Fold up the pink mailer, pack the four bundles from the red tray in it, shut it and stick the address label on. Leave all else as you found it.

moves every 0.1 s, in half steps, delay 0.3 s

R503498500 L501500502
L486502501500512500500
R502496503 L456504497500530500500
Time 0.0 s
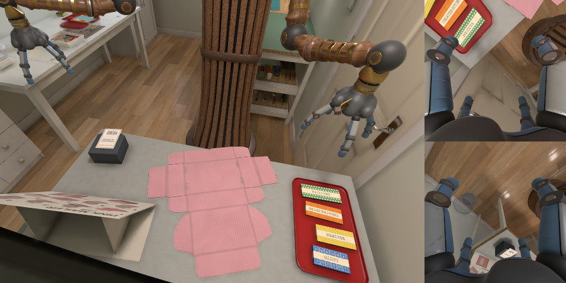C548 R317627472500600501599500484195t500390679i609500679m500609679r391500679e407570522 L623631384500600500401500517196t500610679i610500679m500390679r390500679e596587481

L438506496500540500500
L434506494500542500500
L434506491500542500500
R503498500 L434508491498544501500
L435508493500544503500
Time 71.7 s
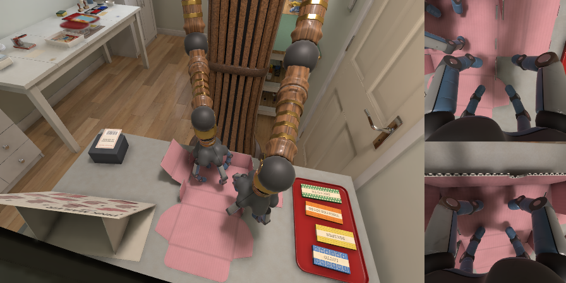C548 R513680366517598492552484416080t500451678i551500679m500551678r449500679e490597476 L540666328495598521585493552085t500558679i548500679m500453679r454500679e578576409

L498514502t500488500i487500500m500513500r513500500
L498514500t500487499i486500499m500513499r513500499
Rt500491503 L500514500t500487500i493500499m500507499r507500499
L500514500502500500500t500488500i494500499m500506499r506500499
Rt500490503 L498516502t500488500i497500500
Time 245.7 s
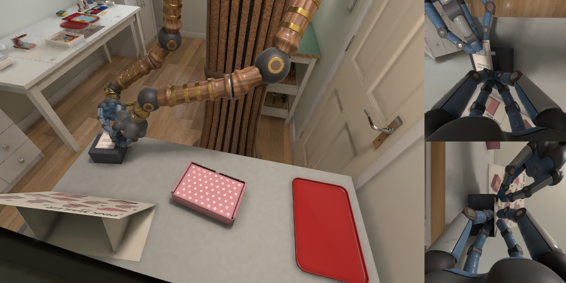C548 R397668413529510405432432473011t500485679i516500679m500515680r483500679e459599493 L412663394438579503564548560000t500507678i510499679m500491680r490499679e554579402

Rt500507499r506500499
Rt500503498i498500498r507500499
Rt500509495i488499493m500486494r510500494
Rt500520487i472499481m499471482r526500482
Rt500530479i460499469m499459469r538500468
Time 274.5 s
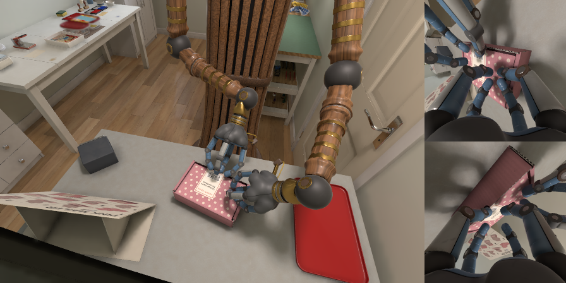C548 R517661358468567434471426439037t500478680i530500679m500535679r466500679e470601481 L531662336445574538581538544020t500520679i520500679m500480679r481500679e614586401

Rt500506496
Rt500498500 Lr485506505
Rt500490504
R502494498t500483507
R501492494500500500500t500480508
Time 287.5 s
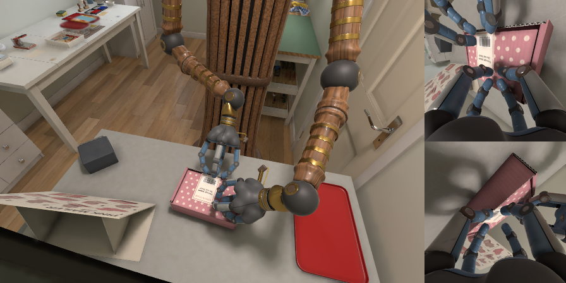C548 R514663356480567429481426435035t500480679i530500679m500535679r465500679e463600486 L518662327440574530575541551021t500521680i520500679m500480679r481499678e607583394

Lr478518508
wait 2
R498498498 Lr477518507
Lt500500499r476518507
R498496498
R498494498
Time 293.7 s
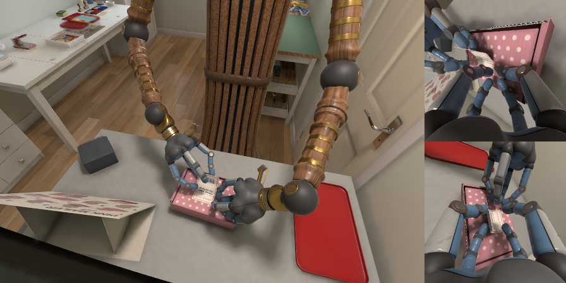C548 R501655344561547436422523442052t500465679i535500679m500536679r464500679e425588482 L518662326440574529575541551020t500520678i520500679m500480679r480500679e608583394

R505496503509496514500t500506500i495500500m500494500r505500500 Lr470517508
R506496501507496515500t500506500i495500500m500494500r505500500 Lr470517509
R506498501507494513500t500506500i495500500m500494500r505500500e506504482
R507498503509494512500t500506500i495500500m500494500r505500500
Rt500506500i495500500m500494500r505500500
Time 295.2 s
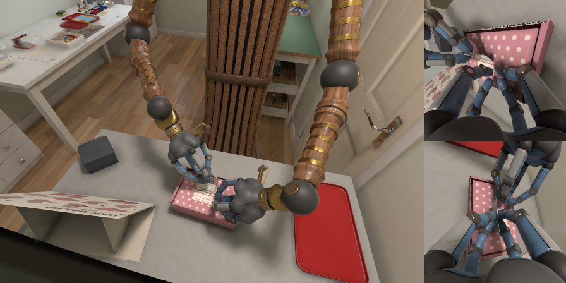C548 R503655345555565448423515438002t500490680i516500680m500511680r485500680e428590478 L518662326440574529575541551020t500520678i520500679m500480679r481500679e608583394

Rt500510494i486499493m499486491
Rt500507496i491499496m499490494r509500495
hold
Lr469516507
hold
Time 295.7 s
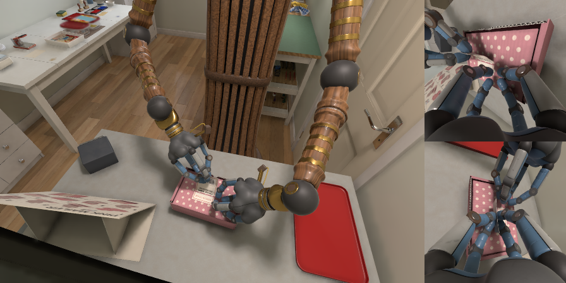C548 R503655345555565448423515438000t500491679i513500678m501510679r487500678e428590478 L518662326440574529575541551020t500520678i520500679m500480679r481500679e608583394

Rt500499500i497500500m499500500r503500500
hold
Ri497500499m500499500
hold
Rt500502499
R502500500t500504499r503501500 Lr470516509
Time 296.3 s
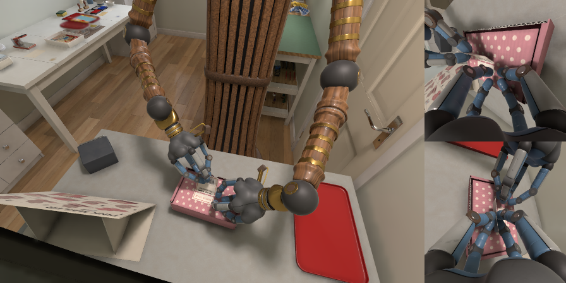C548 R503655345555565448423515438003t500489679i513500680m500511679r487499679e428590478 L518662327440574530575541551020t500520678i520500679m500480679r480500678e608583394

Rt500505499
Rt500506498
Rt500503498i497499499m500498499
Rt500501499i497499499
hold
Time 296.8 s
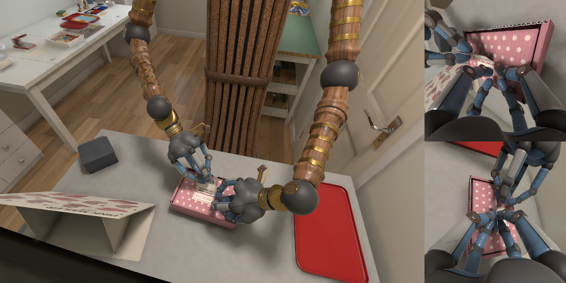C548 R503655345555565448423515438003t500489680i514501680m500512680r487500680e428590478 L518662327440574529575541551020t500520678i520500679m500480679r480500679e608583394

Rt500501499
Lr470515509
R502500500i498500499
R501496494e514506497
R500492490e522510497
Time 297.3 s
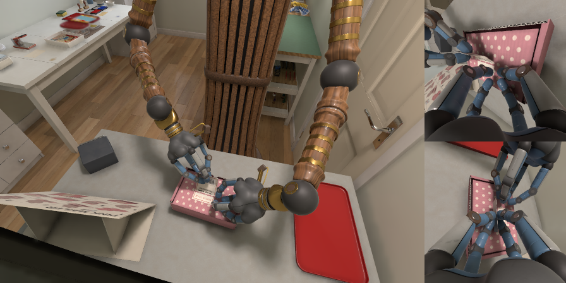C548 R503655345555565448423515438003t500489680i514501680m500512680r488499680e428590478 L518662327440574529575541551020t500520678i520500679m500480679r480500679e608583394

R499490488e526512499
R499490488e526512497
R500488490
R500486490504500499500
R498484488506500499500e521508485
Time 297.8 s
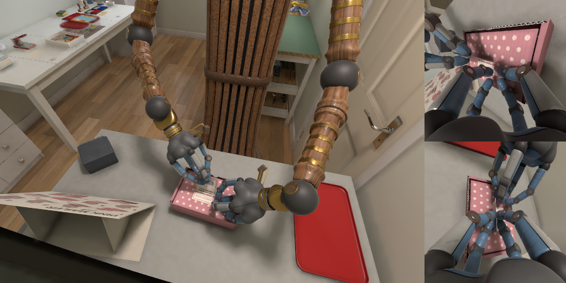C548 R502653343555565448423515438004t500489680i514501680m500512680r487500680e432592478 L518662326440574529575541551020t500520678i520500679m500480679r481500679e608583394

R498484490508500498500e532512487
R498482490510502498500e538514488
R498482490510502498500e538514486
R498480490506500499500e538514486
R498480492504500499500e536512488
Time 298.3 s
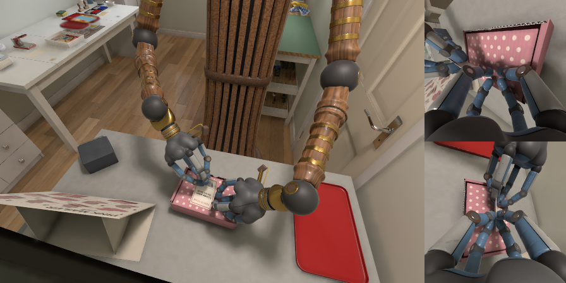C548 R501650340556567451423519439004t500489680i514501680m500512680r487500680e439594475 L518662326440574529575541551020t500520678i520500679m500480679r481500679e608583394

R499478494e535510491
R499478496e533508493 Lr469515508
R499478496e533508493
R499480496e529508492
R500488498
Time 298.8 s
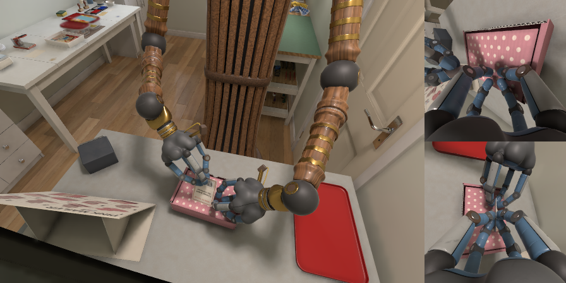C548 R501644338557568454423523440004t500489680i514501680m500512680r487500680e447597474 L518662326440574530575541551020t500520678i520500679m500480679r481500679e608583394

hold
hold
L506502507e504492491
R503500504498498500500 L509490502
R502502510489496506500 L511482494500498498500
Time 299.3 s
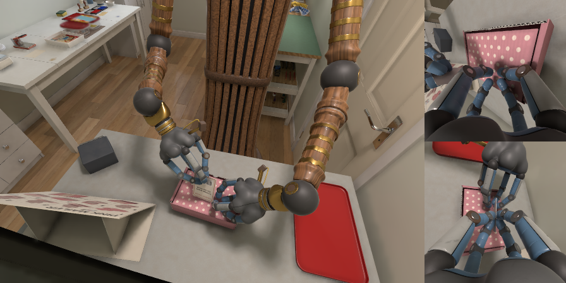C548 R500641337557568454423523440004t500489680i514501680m500512680r487500680e450598473 L518662326440574530575541551020t500520678i520500679m500480679r481500679e608583394

R501506516478492511500 L506478489493496497500r476511505
R503508522470492512500 L495476485487494495500r483510503
R503512524470492512500 L487476484482492494500r491505501
R500516520470494512500 L488484490487494497500r500500501
R502520518470496510500 Lr518491496
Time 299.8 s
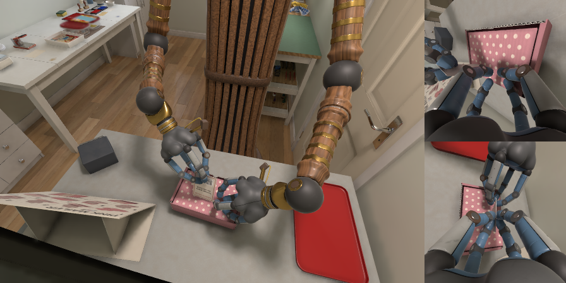C548 R501642338555566448425512435004t500489680i514501680m500512680r487500680e443596480 L519657324440576526575542551020t500520678i520500679m500480679r462513685e611584396

R503522516467498509500e470486531 Lr523488494
R503524514469500509500e474488524 Lr519488494
R503524514473500508500e481490518 Lr510492496
R503520514477500507500e486492511
R503520514481500506500
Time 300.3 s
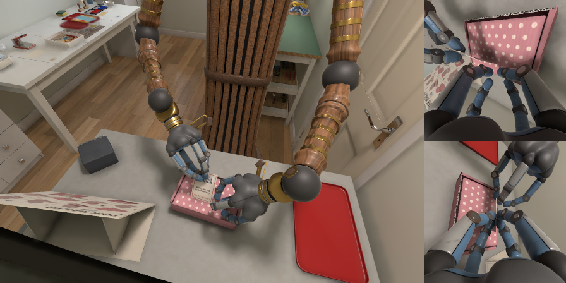C548 R501647343550554433428484433004t500489680i514501680m500512680r487500680e434592489 L517655322441579518574544551020t500520678i520500679m500480679r474506682e611585398

R504516511482500504500
R502510508
hold
hold
hold
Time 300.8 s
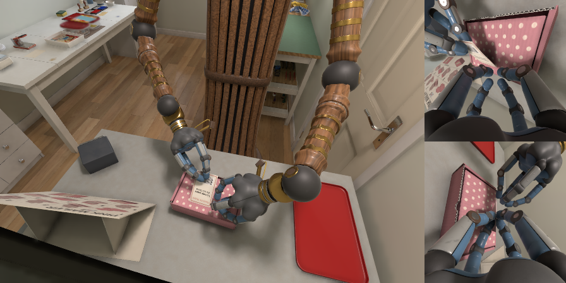C548 R502652345548543423429468438004t500489680i514501680m500512680r487500680e430590492 L517655322441579518574544551020t500520678i520500679m500480679r480500679e611585398

R502494500
R499490496
R496496493
R496502493
R499508496
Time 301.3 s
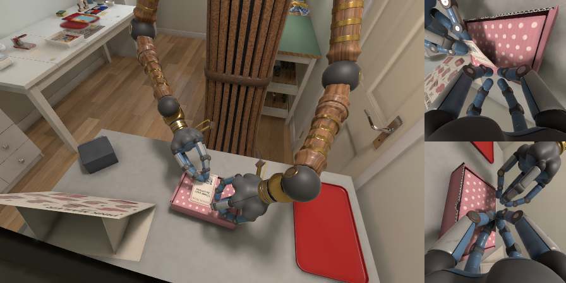C548 R501651345548543423429468438004t500489680i514501680m500512680r487500680e430590491 L517655322441579518574544551020t500520678i520500679m500480679r480500679e611585398

R500510502502500500500
R504510507506500499500
R502510510508500498500
R504510509510498498500
R504510509512498498500
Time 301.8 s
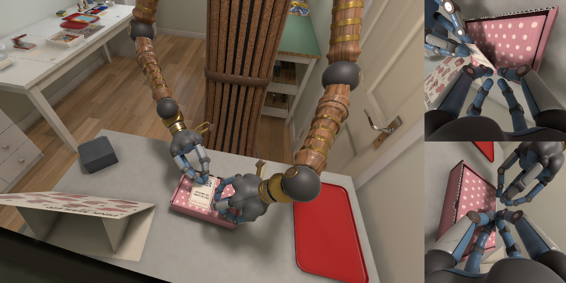C548 R501653344548544424429470437004t500489680i514501680m500512680r487500680e430590490 L517655322441579518574544551020t500520678i520500679m500480679r480500679e611585398

R504510507513498495500
R501510504517500494500
R500512502522500495500
R502512500521500494500e508506478
R502506500513500495500e502502481
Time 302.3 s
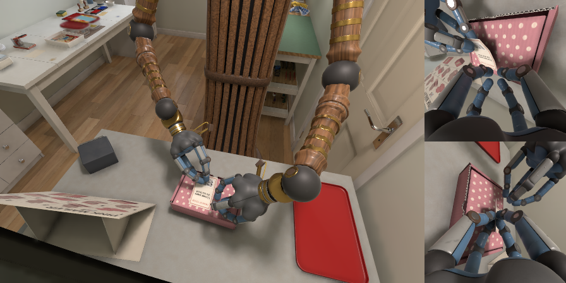C548 R502657345551551431428480433004t500489680i514501680m500512680r487500680e430590488 L517655322441579518574544551020t500520678i520500679m500480679r480500679e611585398

hold
hold
hold
hold
L482500510
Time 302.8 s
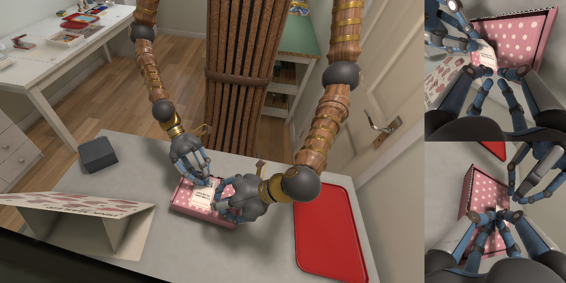C548 R502659345552556436428489432004t500489680i514501680m500512680r487500680e431591485 L517655322441579518574544551020t500520678i520500679m500480679r480500679e611585398

R500500502 L461502516
L451502520
L453500520
L457504517
L460510515
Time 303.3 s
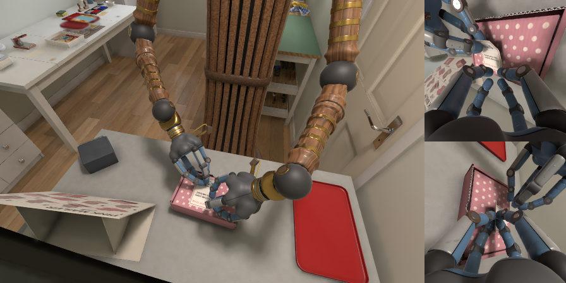C548 R502659345552556436428489432004t500489680i514501680m500512680r487500680e431591485 L510656324441579519574543551020t500520678i520500679m500480679r480500679e608585398

L472518512
L484524510
L491524508
L497522505
L500520502
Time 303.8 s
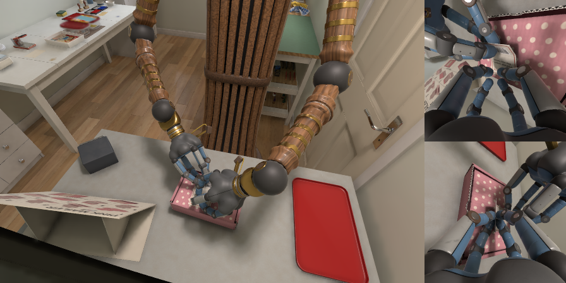C548 R502659345552556436428489432004t500489680i514501680m500512680r487500680e431591485 L500660328441579519575543551020t500520678i520500679m500480679r480500679e603585397

L503518504t500501501
L503516504t500503502
Lt500506503r496503502e500496490
Rm500498499 Lt500508504r494504503
Rt500503498 Lt500509505r493505504
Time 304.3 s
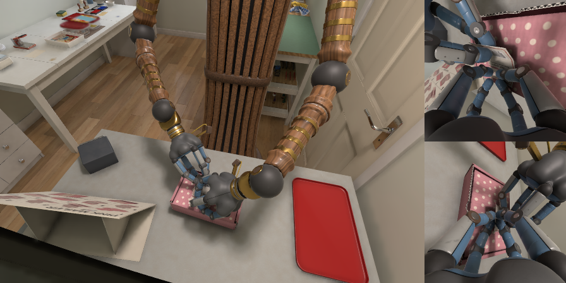C548 R502659346552556436428489432004t500489680i514501680m500512680r488500680e431591485 L500663328441579518574544551014t500514676i520500679m500480679r484497676e602585397

Rt500499499i499499499m500501499r500500499 Lt500510506
R500496502t500493499i505499499m500506499r494500499 Lt500512506r492505505
R500492502t500488500i509500499m500510499r490500499 Lt500513507r491506505
R501490504t500487500m499510500 Lt500514507r490506505
R504486507t500487501i506500500r489501501 Lt500514507r489506505
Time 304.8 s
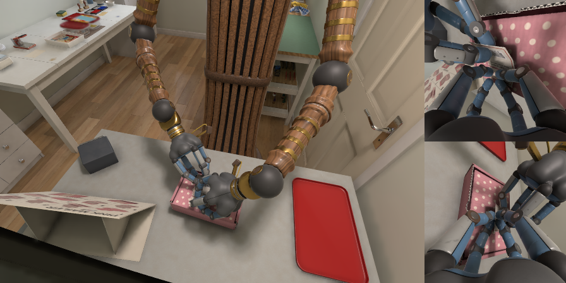C548 R502659345552556436428489432006t500487679i514500679m501513679r488500679e431591485 L500663328441579518574544551015t500514676i520500679m500480679r485498677e602585396

R504484511t500487502m500503500r488503502 L501514504t500515507r488505505
R505484513t500488503m501502500r488504503 Lt500515507r487504505
R505482515t500488504 Lt500516507r486503505
R508482519t500492503r500500501 Lt500516507
R508482521t500494503 Lt500517507r486502505
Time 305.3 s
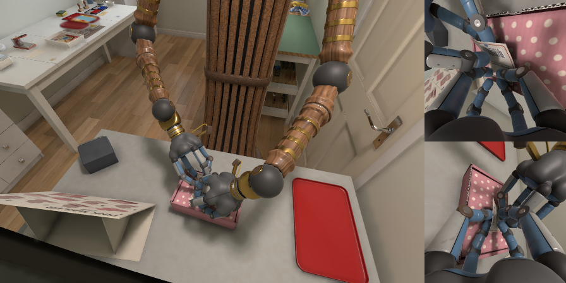C548 R501657345552557436427489432026t500476677i523500679m499522679r477500678e432591486 L500663328441579519574543551017t500516677i519500679m500480679r484502677e603585396

R506482519t500499501 Lt500517507r487502505
R503488516t500506499 Lr486502506
R506492517t500507499r501500500 Lt500517507
R504490520t500505499
R503488522 Lt500518507r485502506
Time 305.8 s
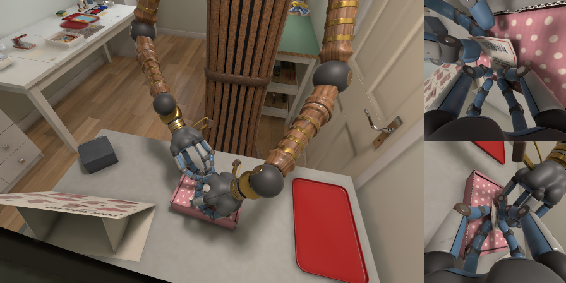C548 R503654350552556436428489432032t500472680i523500679m500523679r476500679e431590490 L500663328441579518574544551018t500518678i519500679m500480679r482501678e602584396

R500486529e484490520 Lr485502507
R495480536e477484525 Lt500519507r484502507
R486478542e474480532
R484480540e474480532
R491488526e483488518 Lt500519508r483501507
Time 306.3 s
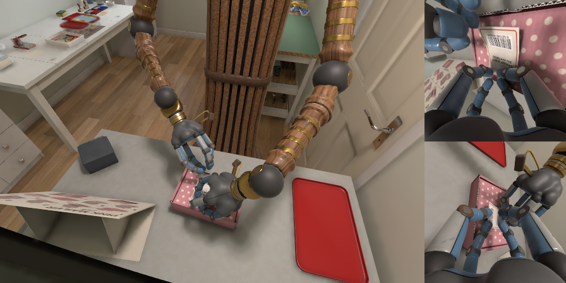C548 R503650357552556436428489432027t500477679i523500679m500523679r477500679e427588496 L500663327441579518574544551019t500518678i519500679m500480679r482501678e602585396

Re493496504 Lr483500507
hold
Lr482500507
R495498503502500502500t500497500i503500500m500503500r497500500 Lt500522507i503500500m500497500r479500507
R461488520512502508500t500492500i509500500m500508500r492500500 Lt500529506i509500500m500492500r472500506
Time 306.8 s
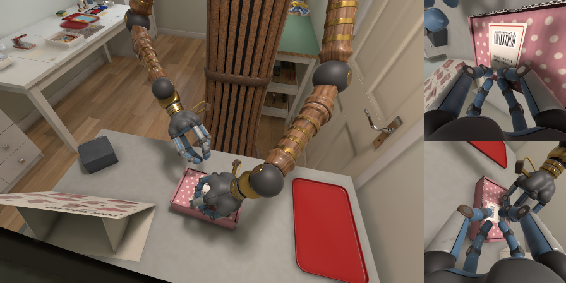C548 R500647362552556436428489432027t500477679i523500679m500523679r477500679e424585501 L500663327441579518574544551019t500518678i519500679m500480679r482501678e603585396

R426480538519504512500t500487500i514500500m500514500r486500500e474476532 L502516508t500537505i514500500m500486500r464500505
R406476546521506514500t500484500i517500500m500517500r483500500e462468533 L502500508t500543504i517500500m500484500r456500504
R403476545524506515500t500483500i518500500m500518500r482500500e461466527 L504486507499502496500t500541505r458501504
R402478539526506515500t500482500i519500500m500518500r481500500e463468516 L504486511495500487500t500530504r467503502
R403482535524506515500t500483500i519500500m500519500r481500500e461468508 L505490515491500475500t500518503r483503501
